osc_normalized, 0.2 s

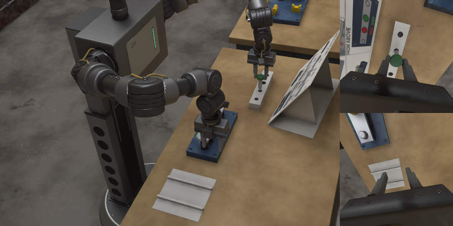R 501 -199 181, 0 0 -100, 100 8 0, 50. L 501 318 122, 0 0 -100, -100 -8 0, 33. Base. Camera 967 -1171 1304, -41 63 -66, 88 47 -10

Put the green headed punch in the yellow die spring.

[0.000, 0.000, 0.000, 0.000, 0.000, 0.000, 0.09, -0.019, -0.074, 0.190, 0.000, 0.000, 0.000, 1.00, 0.000, 0.000, 0.000]
